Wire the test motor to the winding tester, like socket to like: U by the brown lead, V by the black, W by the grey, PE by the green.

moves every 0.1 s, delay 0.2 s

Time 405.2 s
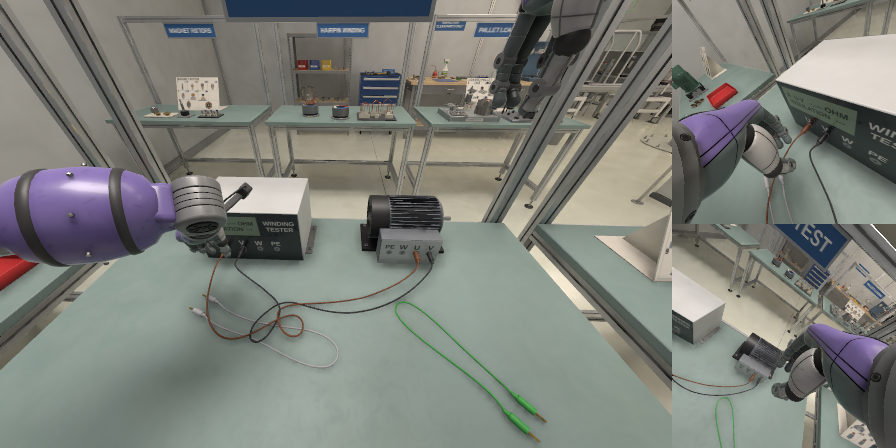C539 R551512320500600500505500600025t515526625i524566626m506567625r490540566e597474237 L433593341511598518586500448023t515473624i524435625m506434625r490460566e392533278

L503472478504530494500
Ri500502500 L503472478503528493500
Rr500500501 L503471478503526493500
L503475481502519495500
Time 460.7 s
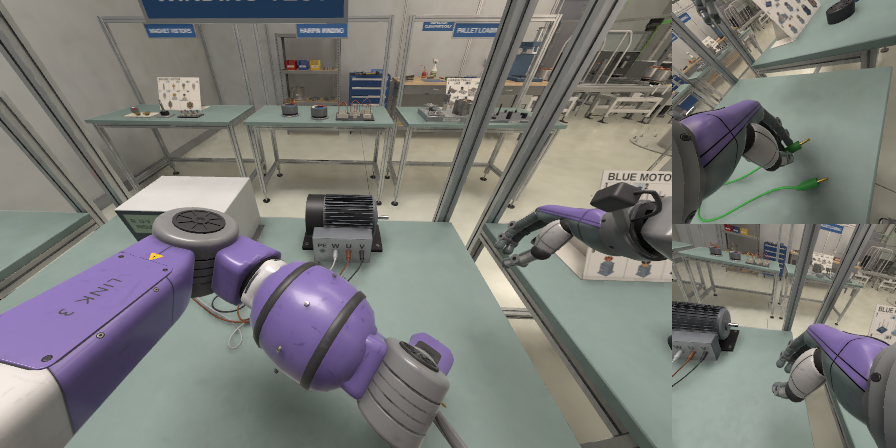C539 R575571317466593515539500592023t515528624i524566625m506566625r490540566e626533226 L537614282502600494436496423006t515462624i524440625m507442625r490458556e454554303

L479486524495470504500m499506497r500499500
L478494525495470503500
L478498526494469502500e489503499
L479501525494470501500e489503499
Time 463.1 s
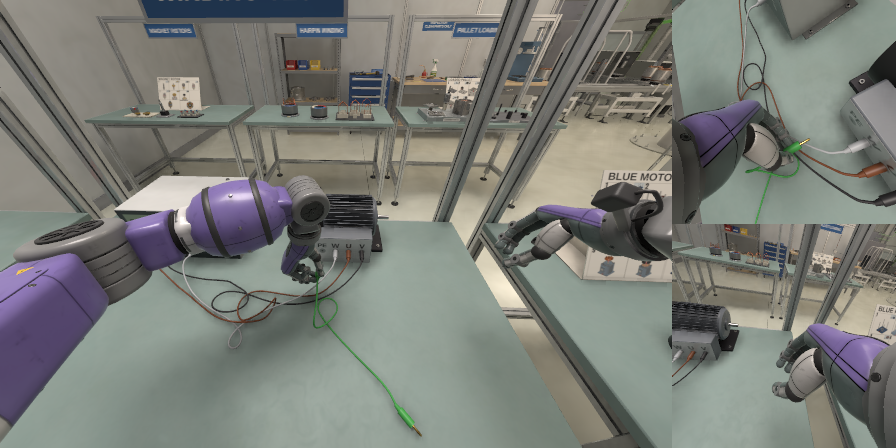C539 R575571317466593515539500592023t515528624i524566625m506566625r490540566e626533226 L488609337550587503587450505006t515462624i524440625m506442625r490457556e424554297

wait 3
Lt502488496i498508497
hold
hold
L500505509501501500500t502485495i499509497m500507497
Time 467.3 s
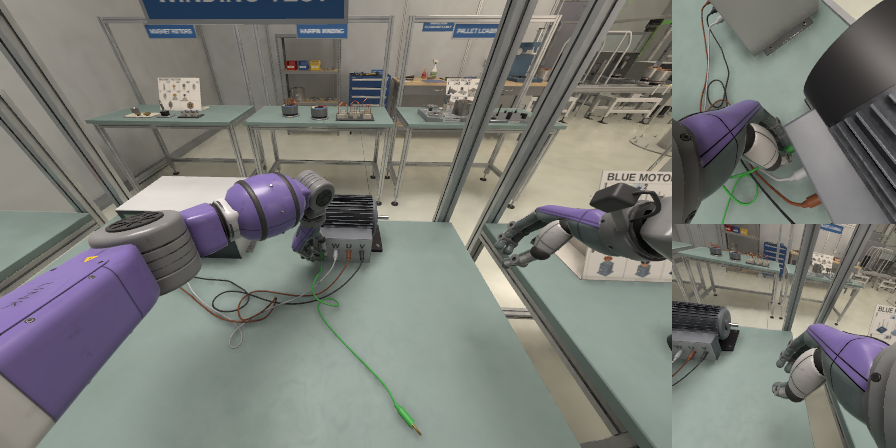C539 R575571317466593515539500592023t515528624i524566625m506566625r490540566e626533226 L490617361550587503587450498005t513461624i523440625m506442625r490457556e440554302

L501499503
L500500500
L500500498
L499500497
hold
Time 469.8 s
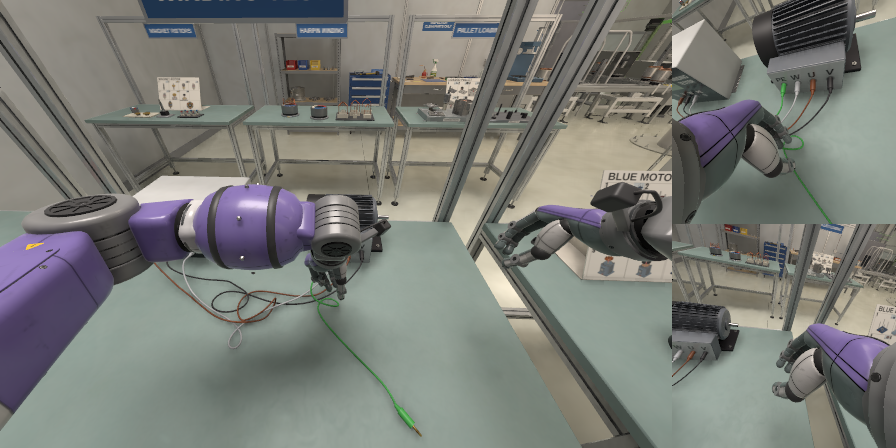C539 R575571317466593515539500592023t515528624i524566625m506566625r490540566e626533226 L501605321518596478545472415023t515472624i524434626m506435625r490460566e429547301

L517501472506529501500e505499502
L517501472506529500500e504499501
L517501471506529500500e504499501
L517501470506529499500e505499501
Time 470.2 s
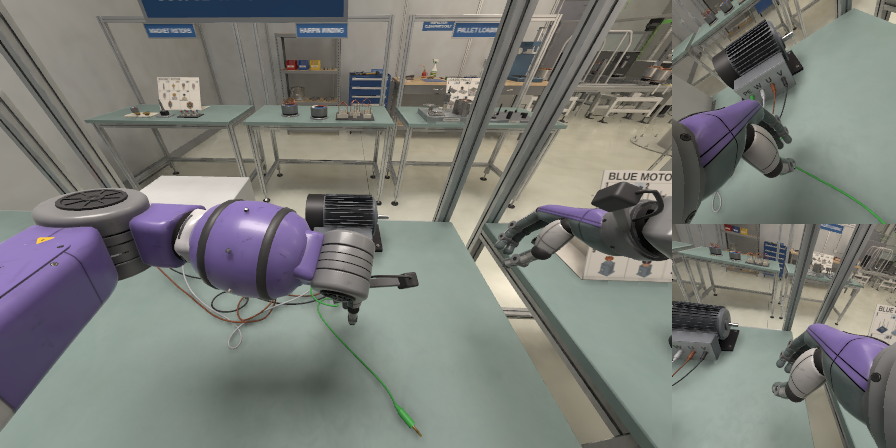C539 R575571317466593515539500592023t515528624i524566625m506566625r490540566e626533226 L509605309506598481502481402023t515472624i524434626m506435625r490460566e431546302

L518502469505529498500e505501501
L519502467505529497500e507502502
L519503465505528497500e509503502
L518504467504525497500e511505501
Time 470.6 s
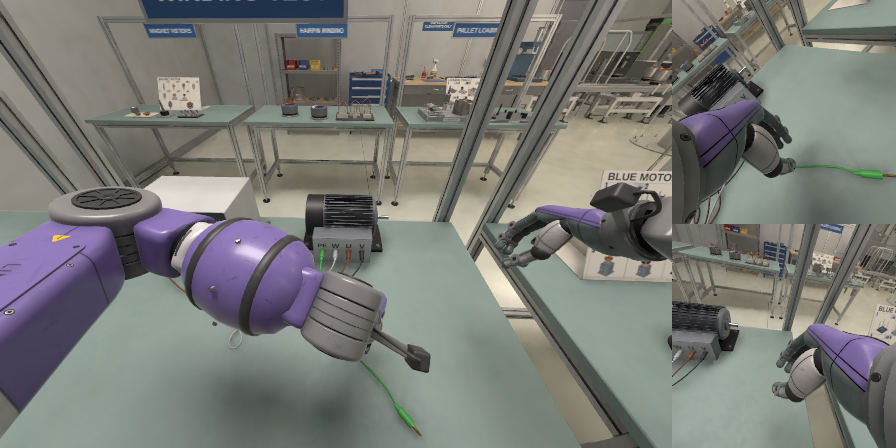C539 R575571317466593515540500592023t515528624i524566625m506566625r490540566e626533226 L516606296501599489458491410023t515472624i524434626m506435625r490460566e434546302

L517506469503522497500e512507501
L513511477502516497500e509509500
L507511487501510498500
L503509495500505499500
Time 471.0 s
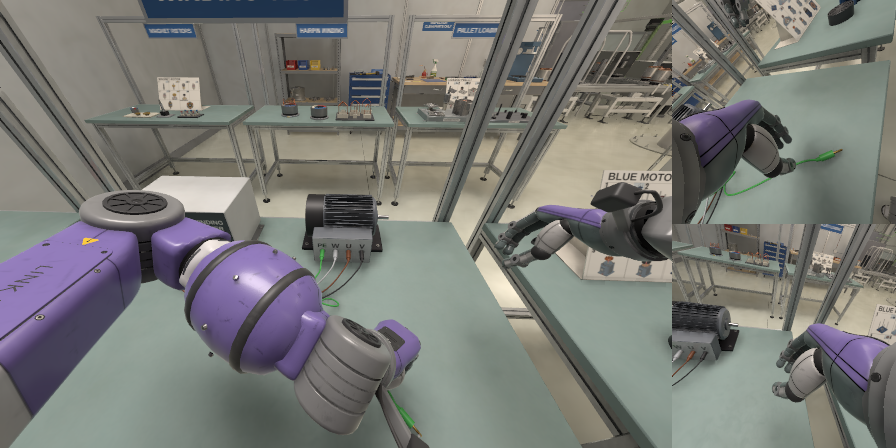C539 R575571317466593515540500592023t515528624i524566625m506566625r490540566e626533226 L524608282502600495428498430023t515472624i524434626m506435625r490460566e439548303

L501506499500502499500
hold
L500501500
L500501500500500500500
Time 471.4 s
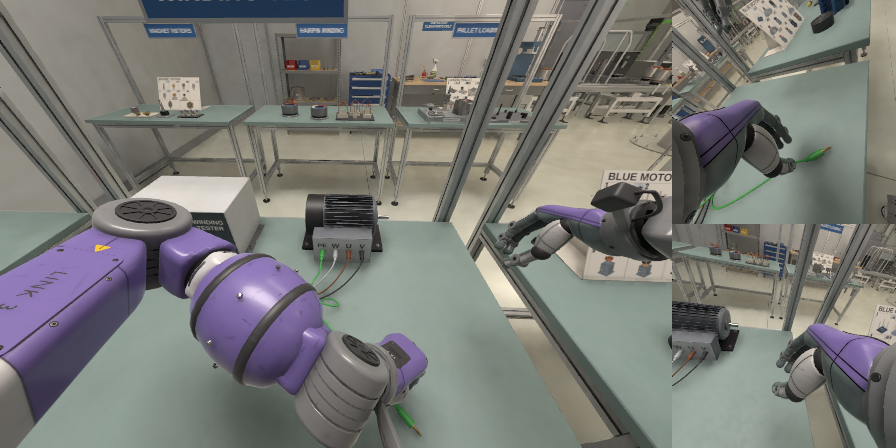C539 R575571317466593515540500592023t515528624i524566625m506566625r490540566e626533226 L526612280503600496424500435023t515472624i524434626m506435625r490460566e440550303

hold
hold
L504509496500501500500
L508519492
L510526491
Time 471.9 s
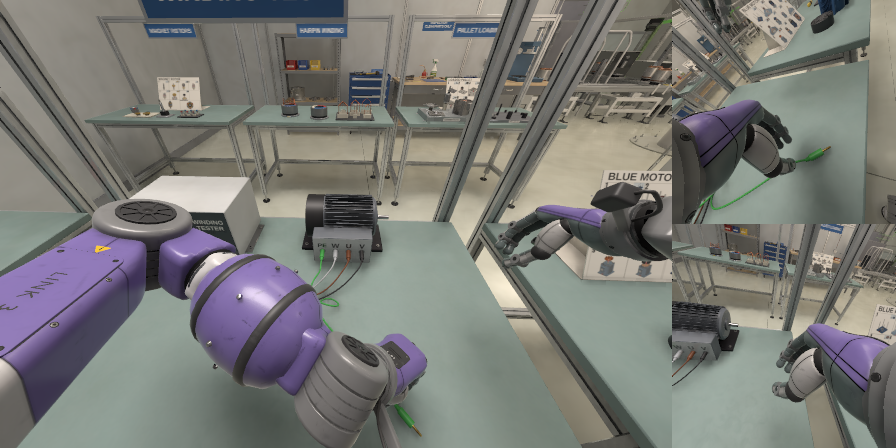C539 R575571317466593515539500592023t515528624i524566625m506566625r490540566e626533226 L526612280503600496424500436023t515472624i524434626m506435625r490460566e439551303

L509528492e512521495
L505523495e507515496
L501517498e502511496
L500511499e500506497
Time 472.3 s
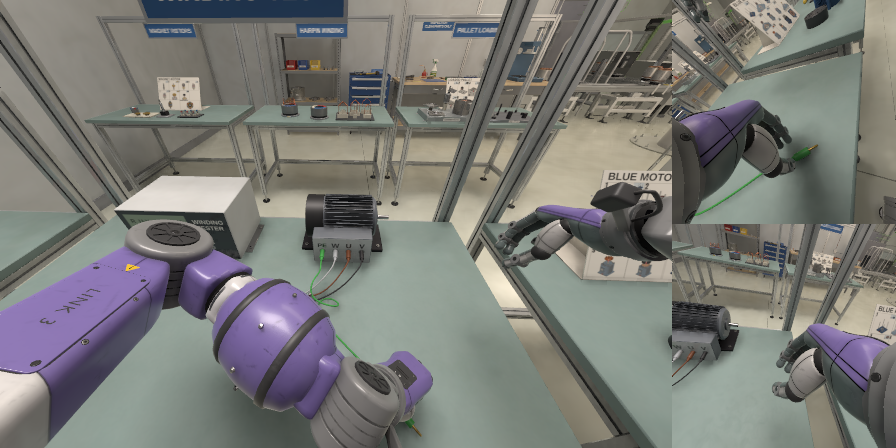C539 R575571317466593515540500592023t515528624i524566625m506566625r490540566e626533226 L529622276503600496423500436023t515472624i524434626m506435625r490460566e444559301

L500505500
L500502500
hold
hold
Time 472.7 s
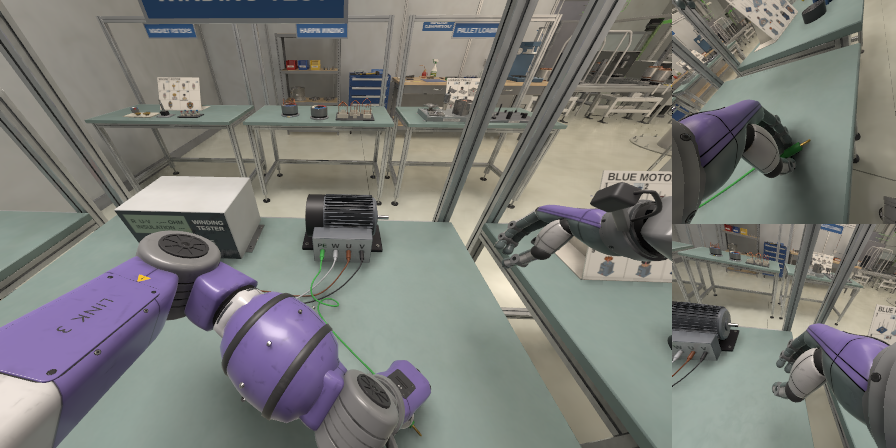C539 R575571317466593515540500592023t515528624i524566625m506566625r490540566e626533226 L530628276503600496423500436023t515472624i524434626m506435625r490460566e445562300

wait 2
Lt500495500i500506500m500504500
hold
Lt500495500i500506500m500505500
Lt500496500i499506500m500505500
Lt500496500i500506500m500505500
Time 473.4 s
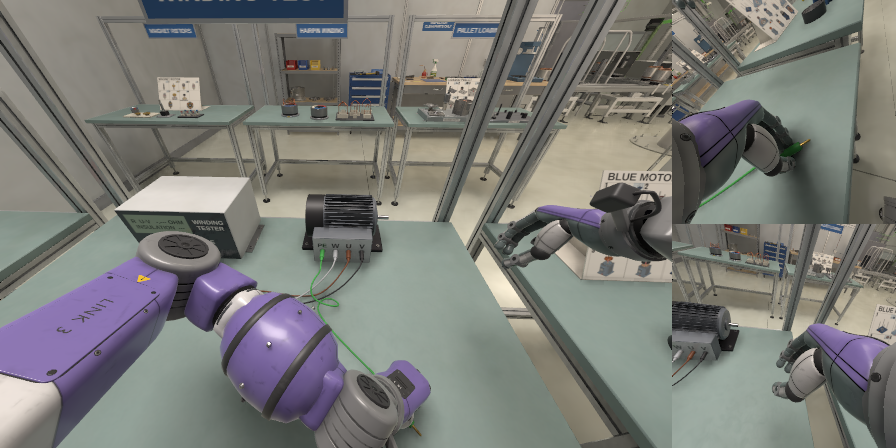C539 R575571317466593515539500592023t515528624i524566625m506566625r490540566e626533226 L530628276503600496423500436016t515469624i524438626m506437625r490460566e445563300

Lt500496500i500506500m500505500
L500501500t500501500i500501499m500505500
L500502500m500505500
Lt501493498i499505498m500501499r500500499
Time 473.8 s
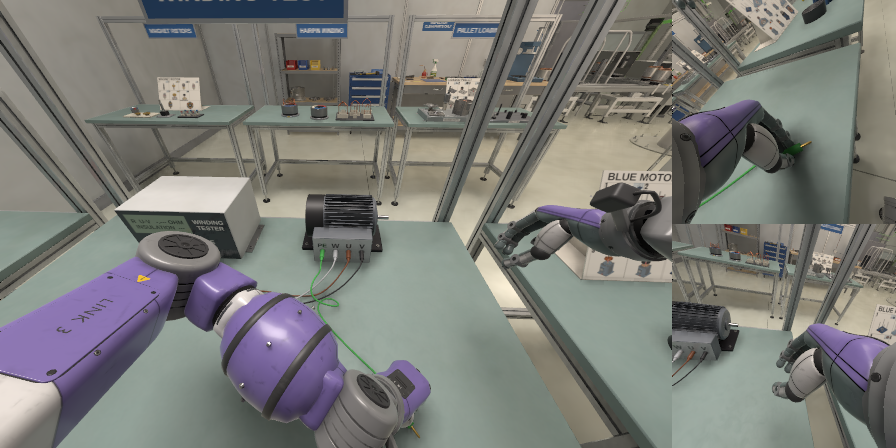C539 R575571317466593515539500592023t515528624i524566625m506566625r490540566e626533226 L530628276503600496423500436009t515466625i525443626m506443625r490460566e445562300

Lt501486496i499507498m500501498r500500497
Lt502482495i498509498m499502498
Lm499504498r500500497
Lt502486496m499505498r500500497
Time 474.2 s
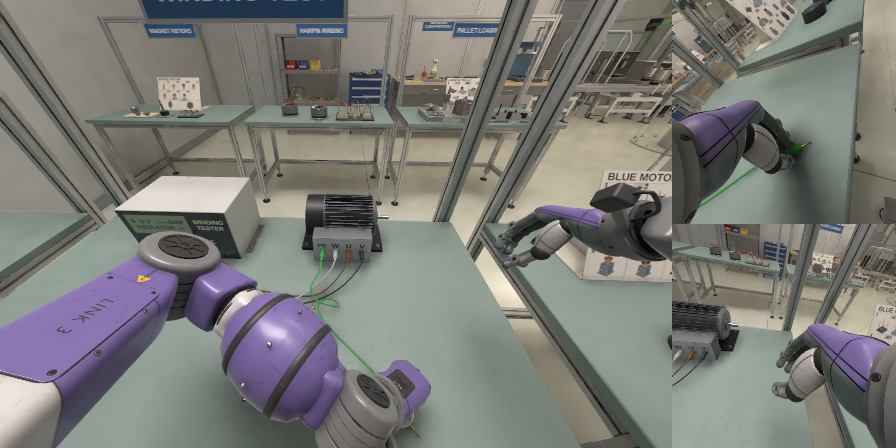C539 R575571317466593515539500592023t515528624i524566625m506566625r490540566e626533226 L530628276503600496423500436007t515467625i524444626m507445625r490460565e445563300

Li498509497
Lm500506498r500500497
hold
Li498509497r500499497
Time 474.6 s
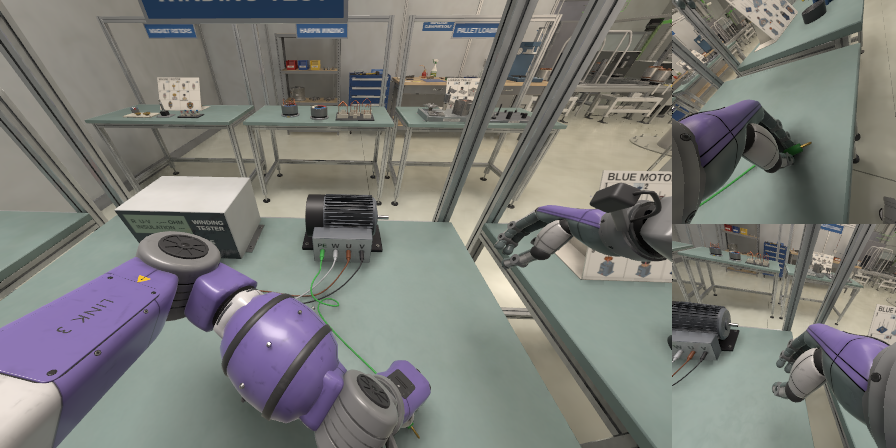C539 R575571317466593515539500592023t515528624i524566625m506566625r490540566e626533226 L530628276503600496423500436006t514465625i524444626m506444625r490460561e445563300

L500495499
L501482498500499500500
L501468499500496500500t502485495i498510497r500499498
L499458501500490500500e507481507
L491457510500486500500e500479507
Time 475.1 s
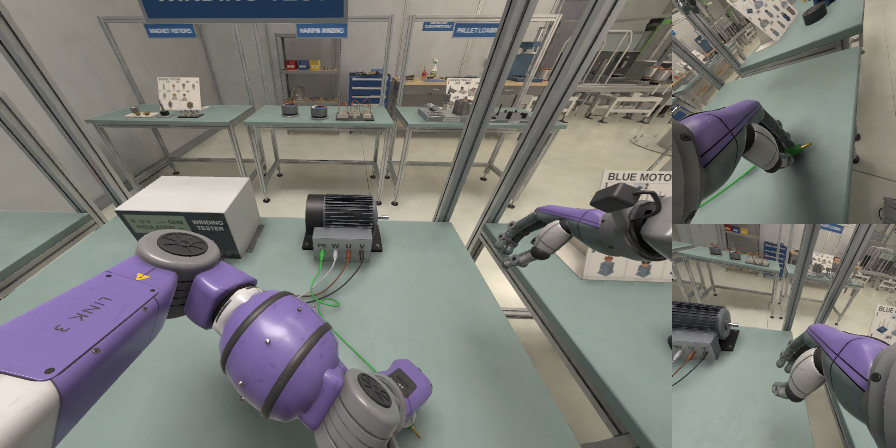C539 R575571317466593515539500592023t515528624i524566625m506566625r490540566e626533226 L530624275503600496423500436006t514465625i524444626m506444625r490459558e445561300

L479466522500483500500m500506497r500499499e484481504
L470478531500481501500e472486500
L467489535500480501500e467491496
L466498537500478500500e467495494
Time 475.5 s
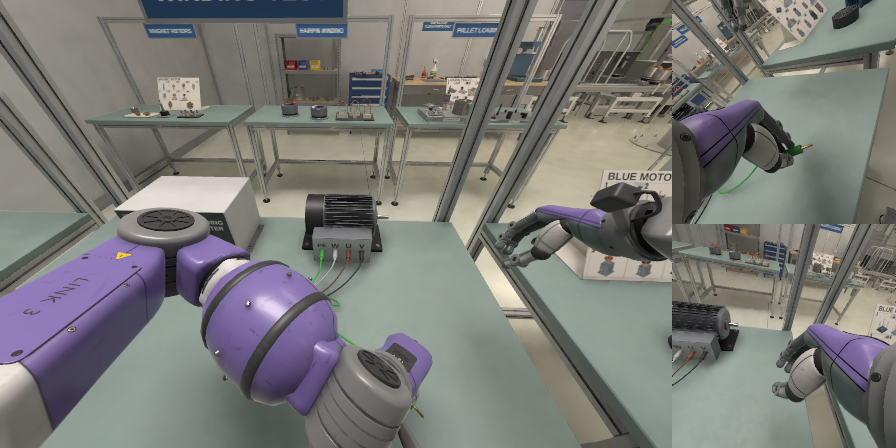C539 R575571317466593515539500592023t515528624i524566625m506566625r490540566e626533226 L525607280505600497438500422006t514465625i524445626m506444626r490458556e443553303

L465501538501476500500e469497493
L466502537501476501500e474499492
L466502536500475501500e477499492
L467502535500475500500e480499492
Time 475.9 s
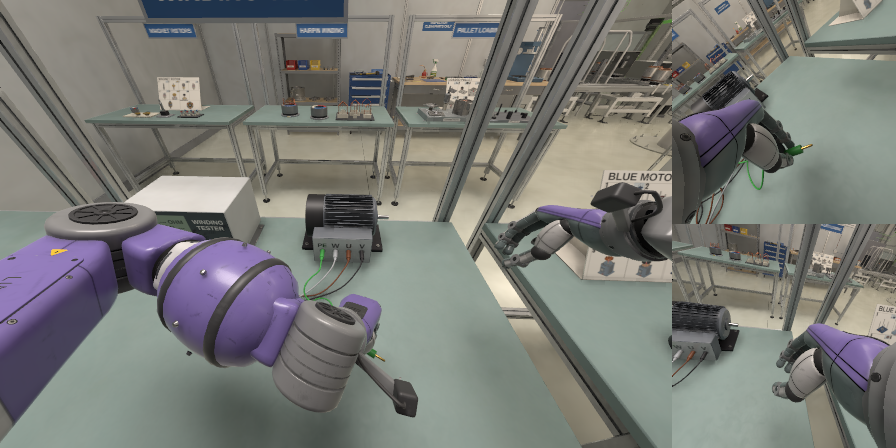C539 R575571317466593515540500592023t515528624i524566625m506566625r490540566e626533226 L511604296506600498467500406006t514465625i524445626m507444625r490457556e429550300

L466502536500474500500e483499493
L467502535500474501500e487500494
L466502534501473501500e489500495
L465501531501474500500
